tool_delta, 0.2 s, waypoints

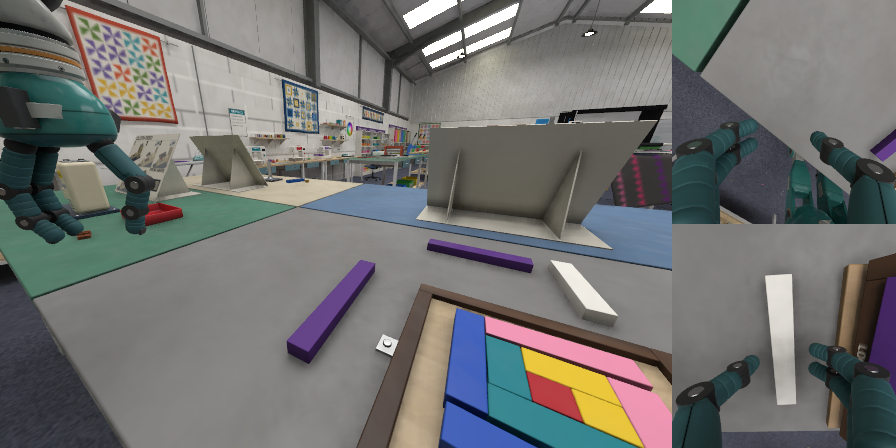R 581 169 -74, 0 100 0, 48 0 88, 53, tips 0 -36 146, 12 35 147, -12 35 147. L -280 87 248, 0 100 0, 99 0 15, 57, tips 0 38 145, 12 -36 147, -12 -37 147. Base. Camera 218, 0 33 94, 100 0 0

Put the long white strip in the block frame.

R501500503500500500501t500500500i500501500m500501500 L500500500500500500501t500500500i500500500m500500500 B500500500
